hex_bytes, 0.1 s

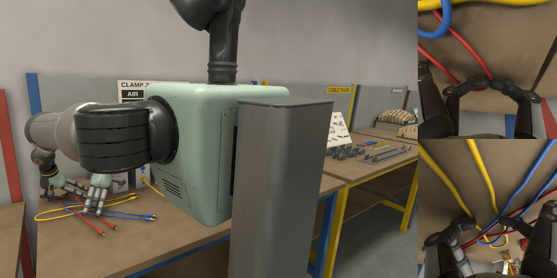R -446 518 882, -25 94 -21, 33 -12 -94, 36, tips 0 -27 128, 23 100 132, 0 26 130, -23 99 132. L -612 526 935, -2 95 33, -94 9 -33, 0, tips 0 12 128, 23 -100 131, 0 -4 130, -23 -100 131. Base. Camera 527, 1 25 97, 100 -4 0

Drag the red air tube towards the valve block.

800800800800800800B5E800800800800800800800800800800800800800800800800800800FFF80080080080081D81D8007FE81480082581E800800800
